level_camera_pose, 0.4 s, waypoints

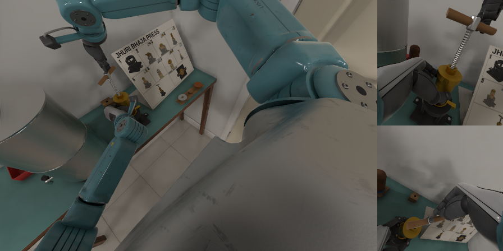R -283 279 408, 0 100 0, -59 -1 81, 0, tips 8 48 121, 18 41 122, 6 44 74. L -269 429 369, 1 53 85, 100 0 -2, 27, tips 15 -19 124, 14 -76 125, 6 -45 63. Base. Camera 571, 0 85 53, 100 0 0
R429570352500600500441499581000t500500500i500500500m500500500 L433607342501553585600500498027t500500500i500500500m500500500 B500500500

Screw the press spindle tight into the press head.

R430566351500600500442499582000t507487504i498517505 L433607342501553585600500498012t502469491i505534489
